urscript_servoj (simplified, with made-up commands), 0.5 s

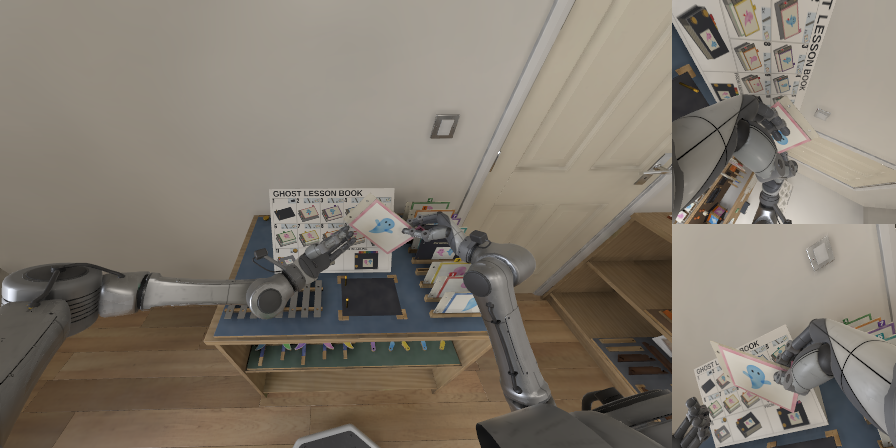R joints -4 23 11 139 41 -59 64, 541 -305 1055, 49 77 -40, 86 -49 11, 0, tips 17 43 133, 26 55 135, 7 53 135, -12 53 131. L joints 63 39 -95 105 -72 -38 -73, 527 -121 1087, 10 -82 56, -69 35 63, 42, tips 14 -22 134, 25 -80 135, 6 -81 135, -11 -81 131. Torso joints 770. Base. Head -12 41. Camera 137 -18 1476, 73 -15 -66, -20 -98 0
right: servoj([-0.0774, 0.3957, 0.1967, 2.4289, 0.7102, -1.0319, 1.1206])
right: rq_move(255)
right: set_thumb([0.017, 0.043, 0.133])
right: set_index([0.026, 0.055, 0.135])
right: set_middle([0.007, 0.053, 0.135])
right: set_ring([-0.012, 0.053, 0.131])
left: servoj([1.0962, 0.6775, -1.6567, 1.8383, -1.2580, -0.6607, -1.2800])
left: rq_move(151)
left: set_thumb([0.014, -0.022, 0.134])
left: set_index([0.025, -0.080, 0.135])
left: set_middle([0.006, -0.081, 0.135])
left: set_ring([-0.011, -0.081, 0.131])
set_torso([0.770])
set_base([0.000, 0.000, 0.0000])
set_head([-0.2053, 0.7238])

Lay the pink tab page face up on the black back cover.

right: set_thumb([0.010, 0.061, 0.125])
right: set_index([0.023, 0.044, 0.130])
right: set_middle([0.006, 0.048, 0.132])
right: set_ring([-0.011, 0.050, 0.131])
left: servoj([1.1639, 0.6968, -1.7104, 1.8071, -1.2456, -0.7022, -1.5576])
left: rq_move(149)
left: set_thumb([0.013, -0.021, 0.134])
set_base([0.000, 0.000, 0.0004])
